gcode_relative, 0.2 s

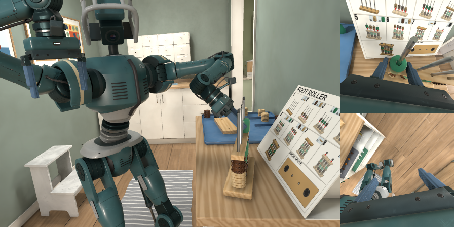R 259 -326 345, 0 0 -100, 0 -100 0, 110. L 505 174 158, 69 26 -68, 35 -94 0, 48. Base. Camera 841 -560 408, -66 71 -25, 74 67 -7

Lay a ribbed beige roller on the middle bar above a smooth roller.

T2 G91 G1 X-8.6 Y-3.1 Z4.0
